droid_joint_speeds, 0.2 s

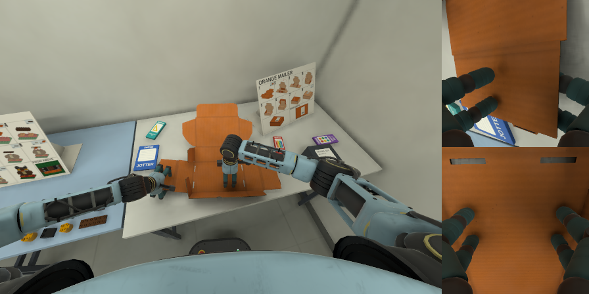R joints 48 24 -76 90 52 -85 -115, 427 -63 16, 0 0 -100, -100 4 0, 90, tips 19 -53 131, 19 53 131, -19 53 131, -19 -54 131. L joints 43 68 -88 122 21 -49 61, 414 223 27, 49 -12 -86, -82 27 -51, 40, tips 19 28 113, 19 -27 112, -19 -27 112, -19 27 112. Torso joints 762. Base. Head -4 54. Camera 124 -4 653, 59 -4 -81, -7 -100 0

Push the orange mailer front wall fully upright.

[0.00, 0.00, 0.00, 0.00, 0.00, 0.00, 0.00, 0.19, 0.000, 0.000, 0.000, 0.000, 0.000, 0.000, 0.000, 0.000, 0.000, 0.000, 0.000, 0.000, 0.59, 0.11, -0.15, -0.15, 1.80, 0.35, -2.38, 0.65, 0.000, 0.000, 0.000, 0.000, 0.000, 0.000, 0.000, 0.000, 0.000, 0.000, 0.000, 0.000, -0.001, 0.000, 0.000, 0.00, 0.00, 0.00]
